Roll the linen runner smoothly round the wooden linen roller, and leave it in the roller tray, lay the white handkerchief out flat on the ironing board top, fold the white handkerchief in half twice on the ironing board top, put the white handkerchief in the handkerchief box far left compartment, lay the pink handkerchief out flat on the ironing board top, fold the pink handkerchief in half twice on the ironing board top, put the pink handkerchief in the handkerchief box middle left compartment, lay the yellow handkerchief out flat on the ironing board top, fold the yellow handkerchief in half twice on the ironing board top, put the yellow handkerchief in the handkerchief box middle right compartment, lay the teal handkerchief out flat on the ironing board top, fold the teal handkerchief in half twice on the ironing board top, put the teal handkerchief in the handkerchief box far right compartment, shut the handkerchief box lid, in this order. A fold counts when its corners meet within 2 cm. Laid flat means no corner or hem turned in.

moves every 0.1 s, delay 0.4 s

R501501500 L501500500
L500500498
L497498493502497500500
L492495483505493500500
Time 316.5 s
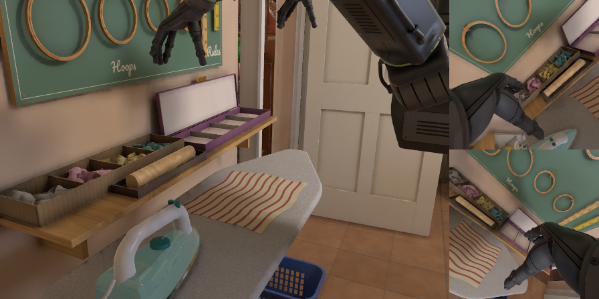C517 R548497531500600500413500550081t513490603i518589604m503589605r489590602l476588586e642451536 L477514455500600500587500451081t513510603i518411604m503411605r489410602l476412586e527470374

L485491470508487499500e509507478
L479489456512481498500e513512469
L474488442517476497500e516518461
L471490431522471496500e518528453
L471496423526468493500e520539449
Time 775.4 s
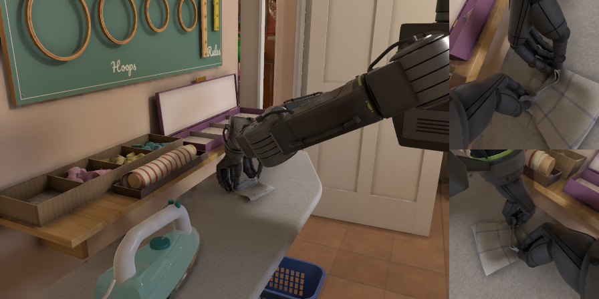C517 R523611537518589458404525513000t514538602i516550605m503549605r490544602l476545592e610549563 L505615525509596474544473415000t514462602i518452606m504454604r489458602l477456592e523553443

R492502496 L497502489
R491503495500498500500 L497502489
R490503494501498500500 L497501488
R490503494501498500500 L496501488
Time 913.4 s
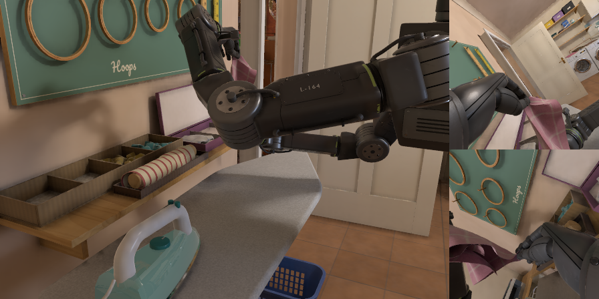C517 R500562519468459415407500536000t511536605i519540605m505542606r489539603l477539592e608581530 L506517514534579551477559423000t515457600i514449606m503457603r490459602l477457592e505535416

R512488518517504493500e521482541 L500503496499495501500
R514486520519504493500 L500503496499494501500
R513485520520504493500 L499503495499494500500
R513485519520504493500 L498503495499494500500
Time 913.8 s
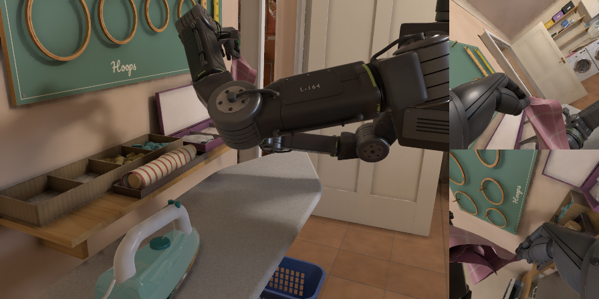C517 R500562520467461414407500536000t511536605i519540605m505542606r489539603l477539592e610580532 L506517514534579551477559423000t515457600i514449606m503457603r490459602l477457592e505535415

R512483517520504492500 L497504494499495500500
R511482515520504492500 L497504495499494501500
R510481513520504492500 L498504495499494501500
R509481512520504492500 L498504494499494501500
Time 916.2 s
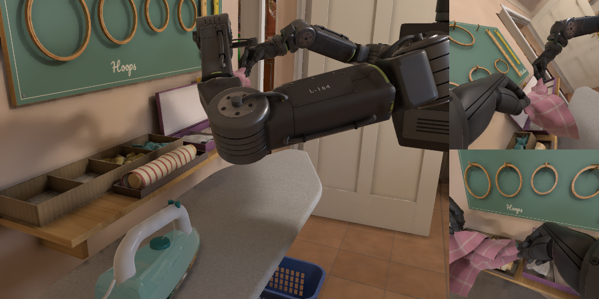C517 R512528539453577456415475547000t512539605i520541605m505544608r489539603l477539592e620524573 L500523504511583554508554416000t516457601i514449606m503457603r490458602l477456592e505534395

R499488493514501501500 L491502475497489495500t500515500i500485500m500485500r500486500l500488500
R499491494510501501500 L491504476498489492500t501512500i500486500m500486500l500486500
R499492494508500501500 L491507476498489491500r500491500l501491500
R498493494506500501500e492491498 L492510476499489490500t500504500
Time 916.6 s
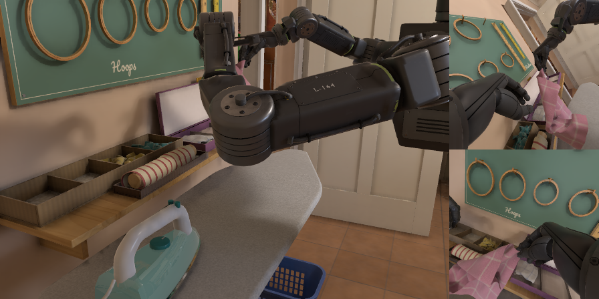C517 R512522538452583473416466543000t512539605i520541605m505544608r489539603l477539592e616520573 L497523498508584553517551416011t513473605i518449605m503449606r489449602l476447592e506533389

R498493494506500501500 L492514477499489489500
R499494494506500501500 L493518477499489489500
R499495495506500501500 L493522476498489489500
R500496495506500501500 L493525475498489489500
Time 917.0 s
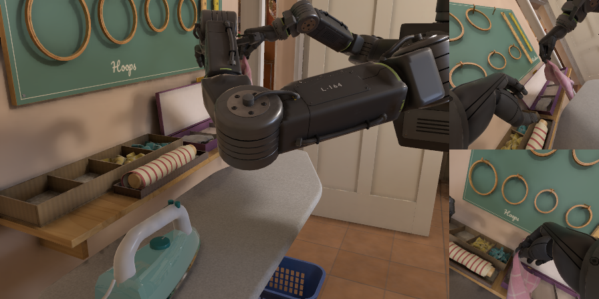C517 R511518537451586484417460539000t512539605i520541605m505544608r489539603l477539592e613518572 L494524490507585552531548418043t513488605i518433605m503433606r489435602l476431592e508532382

R499497495506500501500 L493528475498489489500
R499498494506500501500 L493529476498489490500
L496522483499492493500
L498513490499495496500
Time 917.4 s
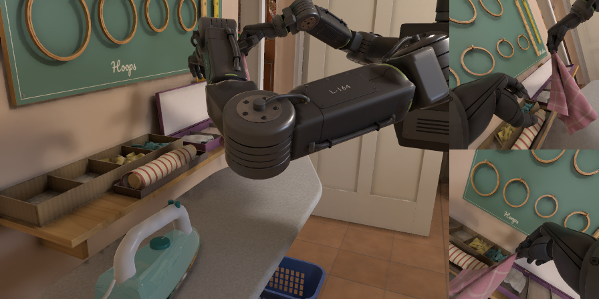C517 R510516536450586490418457536000t512539605i519541605m505544608r489539603l477539592e611516572 L491528483511585552545542422045t513489605i518432605m503432606r489432602l477430592e511532375

hold
hold
hold
hold
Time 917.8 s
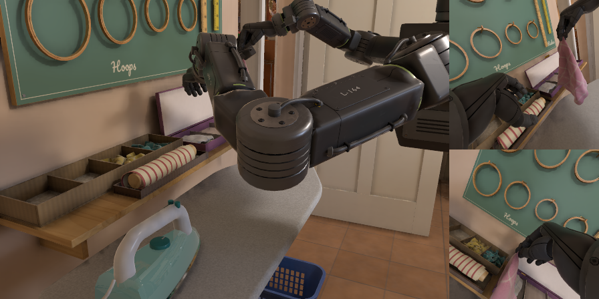C517 R510515534449586495418454534000t512539605i520541605m505544608r489539603l477539592e609515571 L489536476514584552558535427045t513489605i518432605m503432606r489432602l477430592e515533368

hold
hold
hold
R502501499
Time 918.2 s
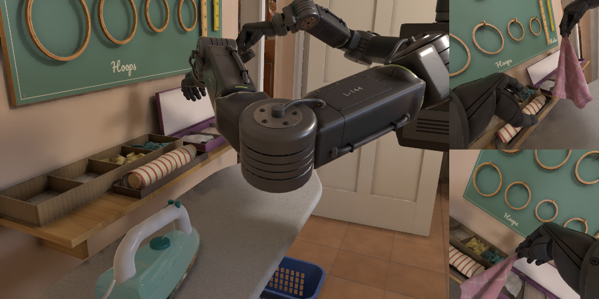C517 R509515534449586495418454533000t512539605i520541605m505544608r489539603l477539592e609515571 L489538475514584552560534428045t513489605i518432605m503432606r489432602l477430592e516533367

hold
hold
hold
hold
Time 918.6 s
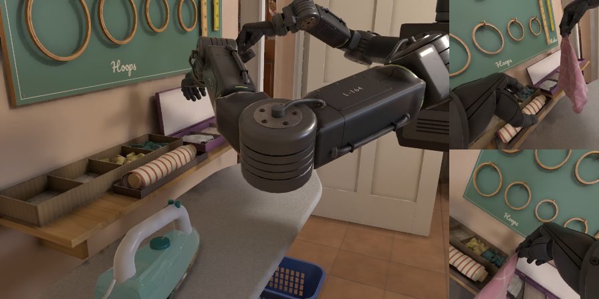C517 R509515534449586495418454533000t512539605i520541605m505544608r489539603l477539592e609515571 L489538475514584552560534428045t513489605i518432605m503432606r489432602l477430592e516533367

hold
hold
hold
R501500500
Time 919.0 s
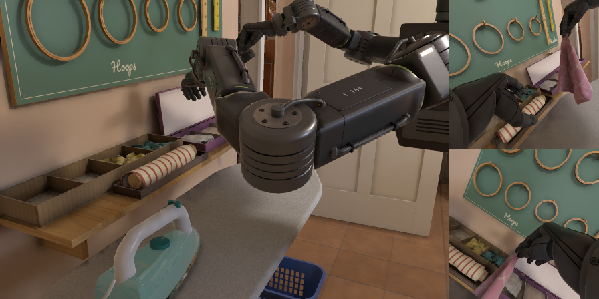C517 R510515534449586496418453533000t512539605i520541605m505544608r489539603l477539592e609515571 L489538475514584552560534428045t513489605i518432605m503432606r489432602l477430592e516533367

hold
hold
hold
hold
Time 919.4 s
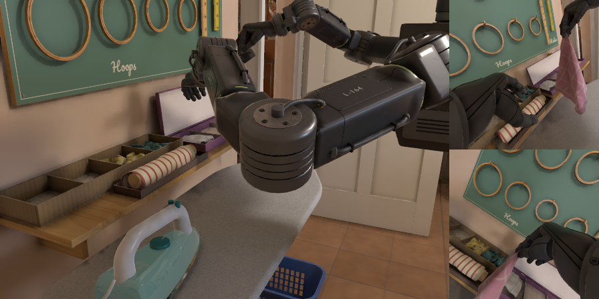C517 R510516534449586495418454533000t512539605i520541605m505544608r489539603l477539592e609515571 L489538475514584552560534428045t513489605i518432605m503432606r489432602l477430592e516533367

hold
hold
hold
hold
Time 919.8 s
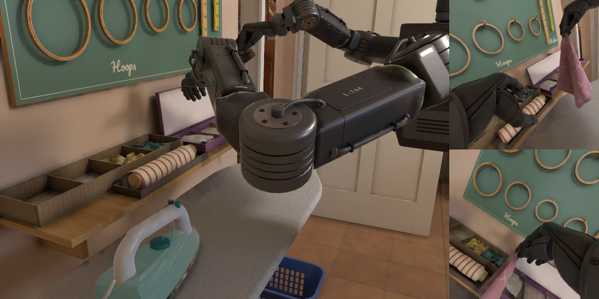C517 R510515534449586495418454533000t512539605i520541605m505544608r489539603l477539592e609515571 L489538475514584552560534428045t513489605i518432605m503432606r489432602l477430592e516533367

hold
hold
hold
hold
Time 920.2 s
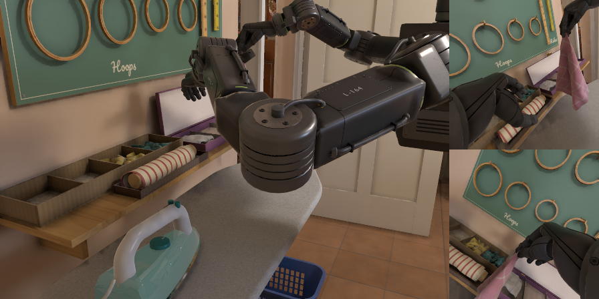C517 R510515534449586495418454533000t512539605i520541605m505544608r489539603l477539592e609515571 L489538475514584552560534428045t513489605i518432605m503432606r489432602l477430592e516533367

hold
hold
hold
hold
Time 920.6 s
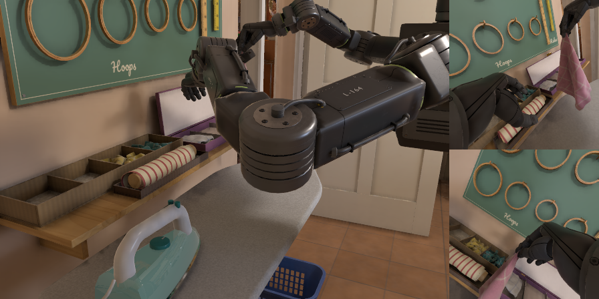C517 R510515534449586495418454533000t512539605i520541605m505544608r489539603l477539592e609515571 L489538475514584552560534428045t513489605i518432605m503432606r489432602l477430592e516533367

hold
hold
hold
hold
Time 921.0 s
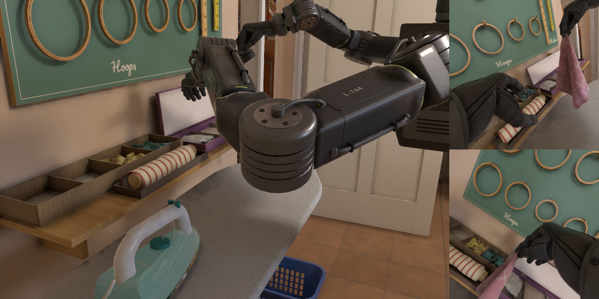C517 R510515534449586495418454533000t512539605i520541605m505544608r489539603l477539592e609515571 L489538475514584552560534428045t513489605i518432605m503432606r489432602l477430592e516533367

hold
hold
hold
hold
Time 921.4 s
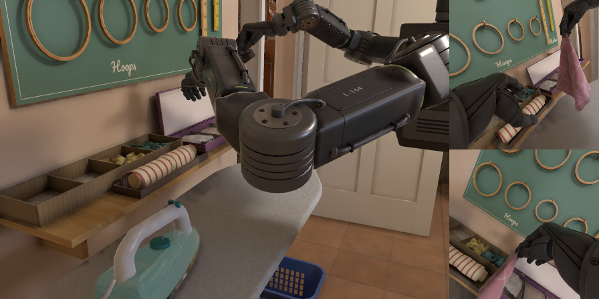C517 R510515534449586495418454533000t512539605i520541605m505544608r489539603l477539592e609515571 L489538475514584552560534428045t513489605i518432605m503432606r489432602l477430592e516533367

hold
hold
hold
hold
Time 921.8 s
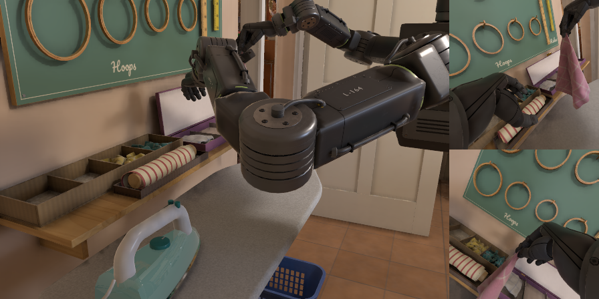C517 R510515534449586495418454533000t512539605i520541605m505544608r489539603l477539592e609515571 L489538475514584552560534428045t513489605i518432605m503432606r489432602l477430592e516533367

hold
hold
hold
hold
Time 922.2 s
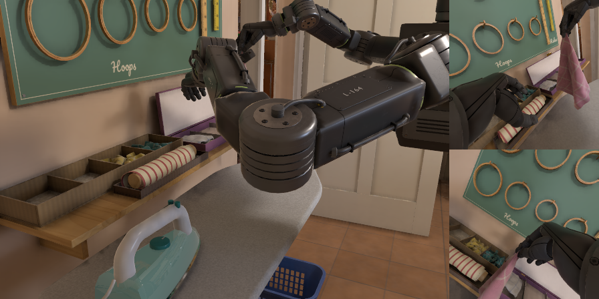C517 R510515534449586495418454533000t512539605i520541605m505544608r489539603l477539592e609515571 L489538475514584552560534428045t513489605i518432605m503432606r489432602l477430592e516533367

hold
hold
hold
hold
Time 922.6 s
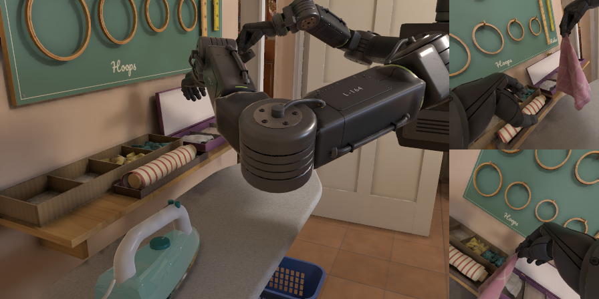C517 R510515534449586495418454533000t512539605i520541605m505544608r489539603l477539592e609515571 L489538475514584552560534428045t513489605i518432605m503432606r489432602l477430592e516533367

hold
hold
hold
hold
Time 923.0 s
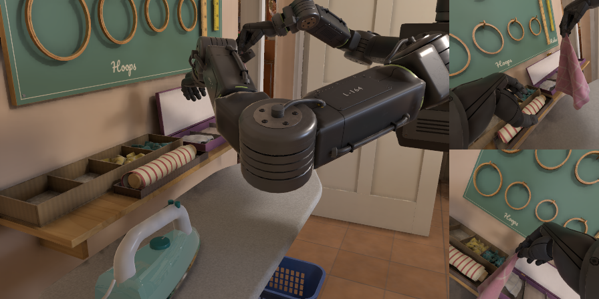C517 R510515534449586495418454533000t512539605i520541605m505544608r489539603l477539592e609515571 L489538475514584552560534428045t513489605i518432605m503432606r489432602l477430592e516533367

hold
hold
R502501498503495499500 L500505500501500495500
R503502496506490498500 L498510500502500491500
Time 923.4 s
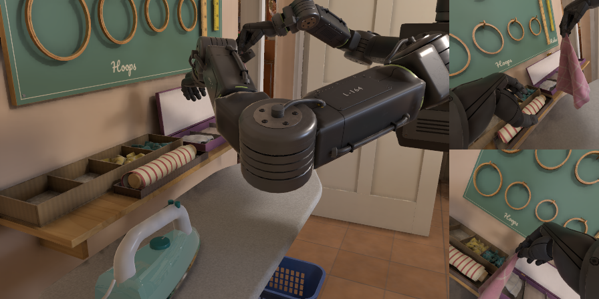C517 R510515534449586495418454533000t512539605i520541605m505544608r489539603l477539592e609515571 L489538475514584552560534428045t513489605i518432605m503432606r489432602l477430592e516533367

R503502494509485497500 L497514500503500487500
R503502493510483497500 L497515500504499486500t500499500i500501500m500501500
R504501493510482497500 L497515500504499485500
R504501493510482497500 L498515501503499485500r500501500
R505502493510482497500 L497515501503500485500
R504502493511482497500 L497516500503500485500l500501500
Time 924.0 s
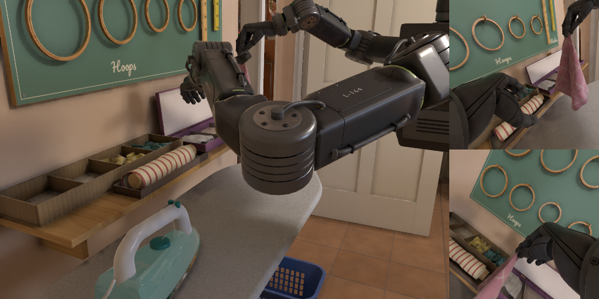C517 R510516533451587496415454525000t512539605i519541605m505544608r489539603l477539592e609515571 L488540475520582553562531428045t513489605i518432605m503432606r489432602l477430592e516534367

R504502493511482497500 L496516500504500485500
R503501493511482497500 L497515500504499485500
R504501493510482496500 L497515500503499485500e501507503
R504502493510483496500 L497515500503499485500t500499500m500501500e501507504
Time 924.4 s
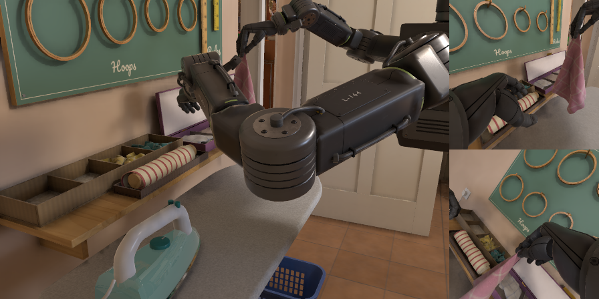C517 R511516531455589497411455503000t512539605i519541605m505544608r489539603l477539592e611514572 L488544476533576556567523430043t513489605i518433605m503432606r489432602l477430592e516537368

R504502492510482497500 L497517501503500485500i500501500e501508505
R504502492510482497500 L498517502504500485500
R504502492510482499500 L498517502506500486500
R504502492510482501500 L498517501508500487500r500501500
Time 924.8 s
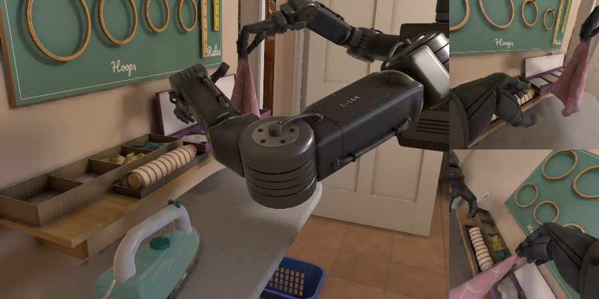C517 R512517529459591499411459481000t512540604i519541605m505544608r489539603l477539592e611512572 L487548476544568559570515431043t513489605i518433605m503432606r489432602l477431592e517540369

R504502492509482502500 L499517501509500488500
R504503492509481503500 L500517501510501488500
R504503492508481503500 L500519502511501488500
R504503492508481503500 L500519503511501488500l500501500
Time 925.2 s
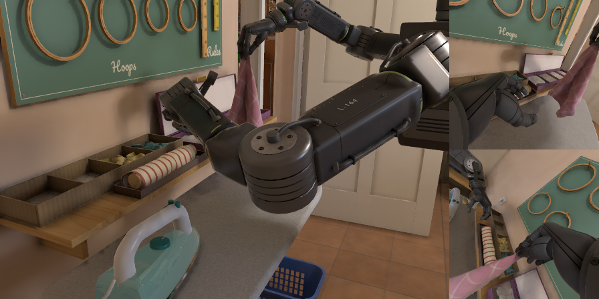C517 R513517527462592501415465461000t512540604i519541605m505544608r489539603l477539592e610511571 L486553477554557561572506431042t513488605i518433605m503433606r489432602l477431592e517542370

R504503492508481503500 L501519504511501488500
R504503492509481503500 L502519505511501488500
R504503492509481504500 L502519506511501488500
R504503491509481504500e494501498 L502519507511500487500t500499500m500501500
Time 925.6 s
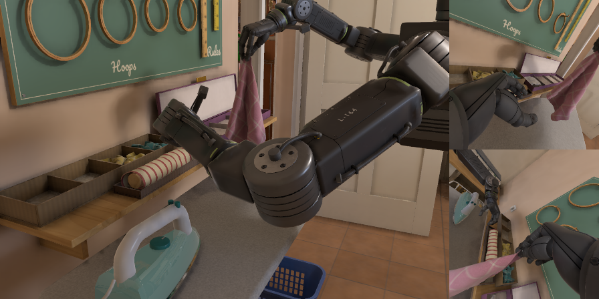C517 R514518525459591503425468442000t512540604i519541605m505544608r489539603l477539592e609512571 L486557477561543566572503431042t513488605i518434605m503433606r489433602l477431592e519549372

R504503491508481504500 L502518507511500487500i500501500
R504503491509481503500 L503518508511501487500
R504503491509481503500 L504518508511501488500
R503503491508482503500 L504518508510501489500
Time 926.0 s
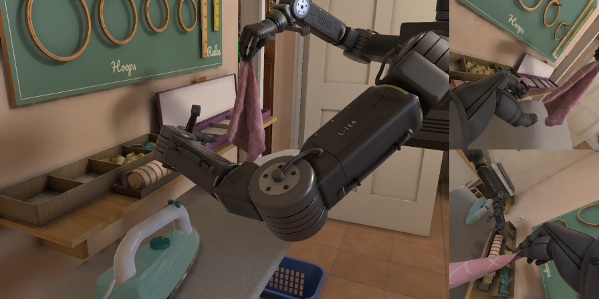C517 R514519522456590502440472425000t512541604i519541605m505544608r489539603l477539592e608514571 L486563479567527569572502430042t513488605i518434605m503433606r489433602l477432592e522557376

R502502494506487502500 L504514505507500492500
R502501496 L503508503504500495500
hold
hold
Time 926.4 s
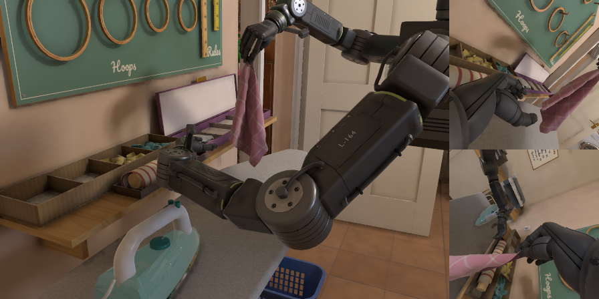C517 R515519520452588501457478413000t511541604i520541605m505544608r489539603l477539592e606514570 L486567481570509571571501430040t513487605i518434605m503434606r489433602l477432592e525564382

hold
hold
hold
hold
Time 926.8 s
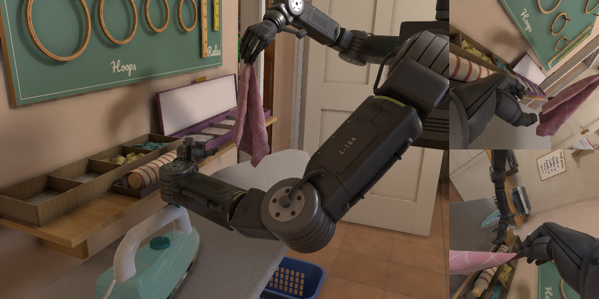C517 R515520518450587500468482407000t511541604i519541605m505544608r489539603l477539592e604515569 L487570483570500571571500430040t513487605i518434605m503434606r489433602l477432592e527568385

hold
hold
hold
hold
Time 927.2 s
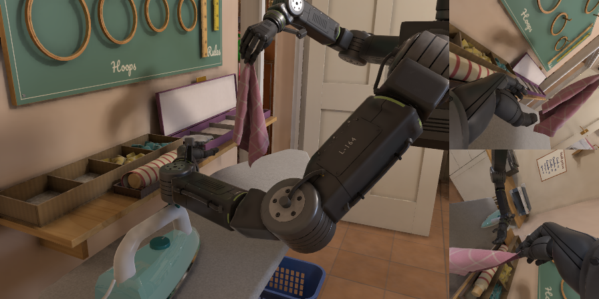C517 R515520518450587500468482407000t511541604i519541605m505544608r489539603l477539592e604515569 L487570483570500571571500430040t513487605i518434605m503434606r489433602l477432592e527568385

hold
hold
hold
hold
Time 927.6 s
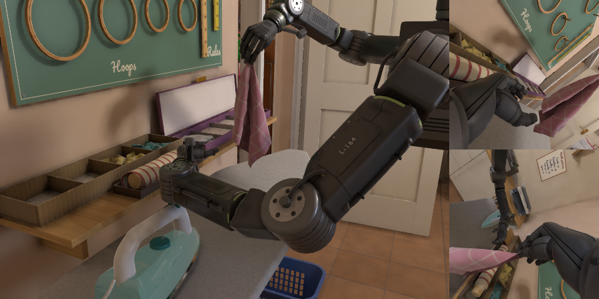C517 R515520518450587500468482407000t511541604i519541605m505544608r489539603l477539592e604515569 L487570483570500571571500430040t513487605i518434605m503434606r489433602l477432592e527568385

hold
hold
hold
hold
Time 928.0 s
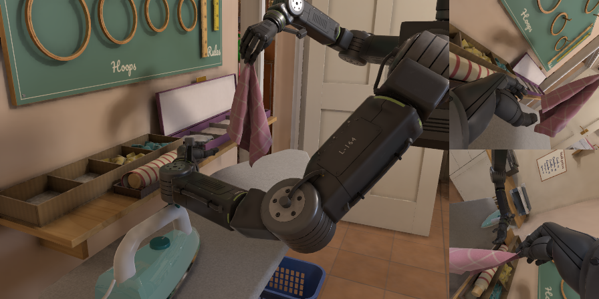C517 R515520518450587500468482407000t511541604i519541605m505544608r489539603l477539592e604515569 L487570483570500571571500430040t513487605i518434605m503434606r489433602l477432592e527568385

hold
hold
hold
hold
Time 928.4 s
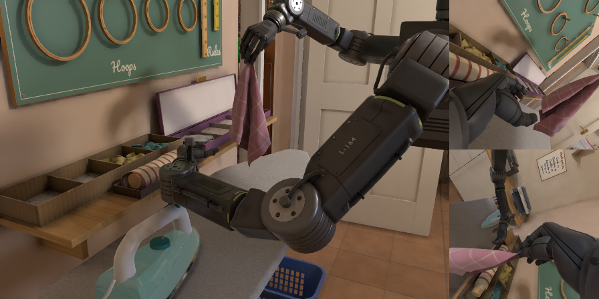C517 R515520518450587500468482407000t511541604i519541605m505544608r489539603l477539592e604515569 L487570483570500571571500430040t513487605i518434605m503434606r489433602l477432592e527568385

hold
hold
hold
hold
